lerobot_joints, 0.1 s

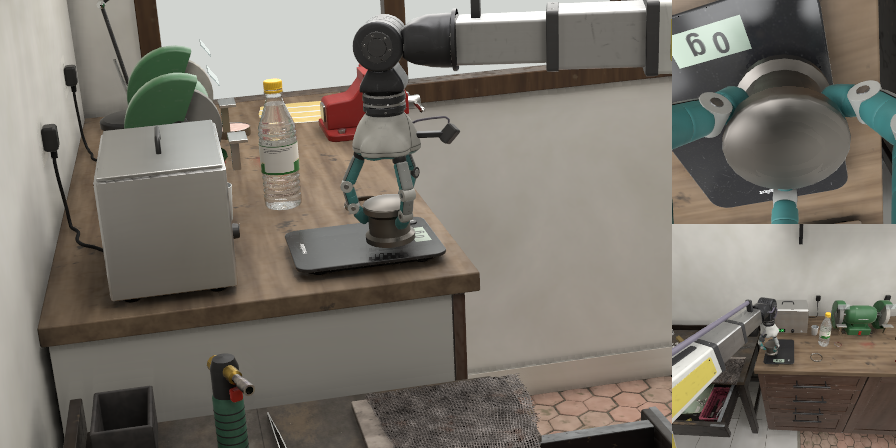R joints -25 104 102 0 -90 -65, 637 276 73, 0 0 -100, 0 100 0, 52, tips 0 -32 145, 29 17 146, -31 19 146. Torso joints 740. Camera -225 1534 598, 57 -75 -33, -81 -59 -7
{"j1.pos": -25.1, "j2.pos": 104.5, "j3.pos": 102.0, "j4.pos": 0.2, "j5.pos": -89.7, "j6.pos": -64.7, "grip.pos": 37, "thumb_x.pos": 0.0, "thumb_y.pos": -32.4, "thumb_z.pos": 144.8, "index_x.pos": 29.3, "index_y.pos": 16.8, "index_z.pos": 145.9, "middle_x.pos": -31.2, "middle_y.pos": 19.1, "middle_z.pos": 146.2, "t1.pos": 739.5}

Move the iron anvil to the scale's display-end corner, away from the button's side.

{"j1.pos": -25.0, "j2.pos": 102.5, "j3.pos": 100.0, "j4.pos": 0.1, "j5.pos": -89.8, "j6.pos": -64.9, "grip.pos": 27, "thumb_x.pos": 0.0, "thumb_y.pos": -4.9, "thumb_z.pos": 132.2, "index_x.pos": -7.8, "index_y.pos": -3.1, "index_z.pos": 122.9, "middle_x.pos": 7.1, "middle_y.pos": -4.4, "middle_z.pos": 122.5, "t1.pos": 740.0}
